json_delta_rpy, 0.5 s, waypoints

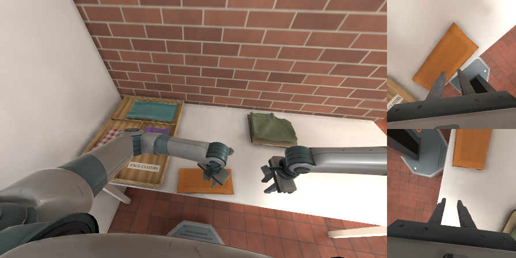R 386 -293 917, 0 0 -100, 100 7 0, 37. L 379 -34 896, 0 1 -100, -58 -82 -1, 38. Base. Head 8 50. Camera 132 9 1577, 63 9 -77, 14 -99 0

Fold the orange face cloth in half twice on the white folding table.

{"right": {"position": {"x": 13.9, "y": -53.0, "z": 14.4}, "rotation": {"roll": -0.1, "pitch": 0.1, "yaw": -2.5}, "grip": 0.32}, "left": {"position": {"x": 19.1, "y": -62.9, "z": -15.5}, "rotation": {"roll": 2.1, "pitch": -1.4, "yaw": 22.8}, "grip": 0.33}, "base": {"forward": 0.1, "left": 0.0, "turn_left": 0.0}}
